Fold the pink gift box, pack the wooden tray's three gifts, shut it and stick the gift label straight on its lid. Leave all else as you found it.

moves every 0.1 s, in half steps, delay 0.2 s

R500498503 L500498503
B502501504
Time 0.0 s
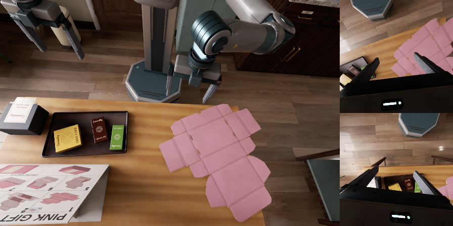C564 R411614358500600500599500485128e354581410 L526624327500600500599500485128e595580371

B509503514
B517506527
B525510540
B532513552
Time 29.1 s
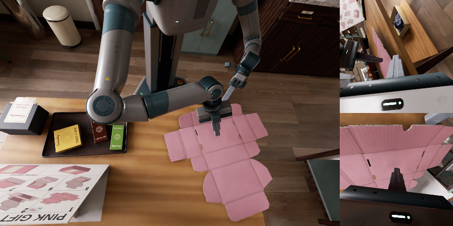C564 R571665306540586469592464519000e462609303 L580668344455554429528584546000e646656465

R499500501
hold
hold
hold
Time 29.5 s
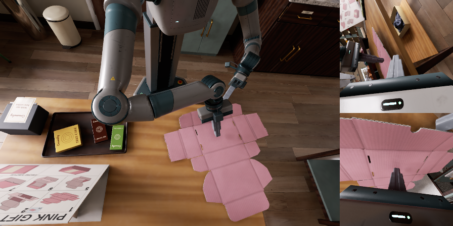C564 R571666305537586465592472529000e466607303 L580668344455554429528584546000e646656465

hold
R497500503
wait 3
R497500497499500499500
R499502493
R497506489500500497500
R497506489500502497500
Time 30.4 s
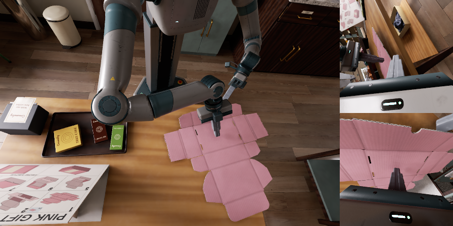C564 R571666305537586464592472529000e466607303 L580668344455554429528584546000e646656465

R497506489
R499504490
R499502493
hold
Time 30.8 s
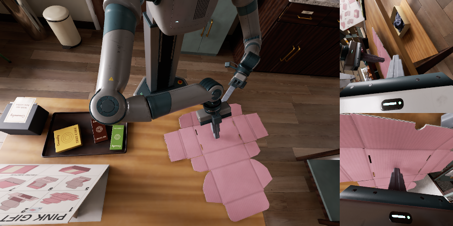C564 R571668303538585464592471528000e464608303 L580668344455554429528584546000e646656465

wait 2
R499502501
R499506501
R499512501
R499514501
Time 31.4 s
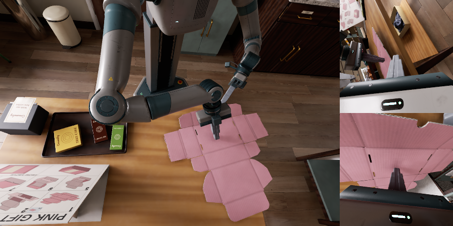C564 R571668302538585464592471528000e464608303 L580668344455554429528584546000e646656465

R499516501
R499520501
R499524501
R499526501
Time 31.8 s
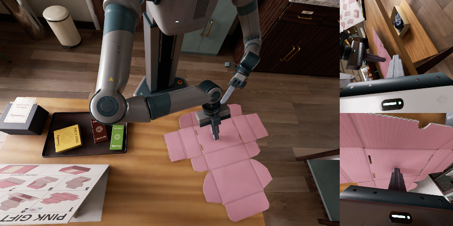C564 R571670302538585464591471528000e464609303 L580668344455554429529584546000e646656465

R499530501
hold
R499532501
hold
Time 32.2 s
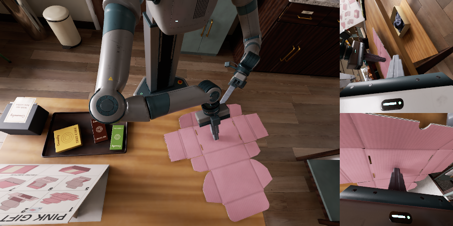C564 R571670302539584463591470528000e463610304 L580668344455554429529584546000e646656465

hold
L500494486
R499534501 L501486476
L503478472
L504474476
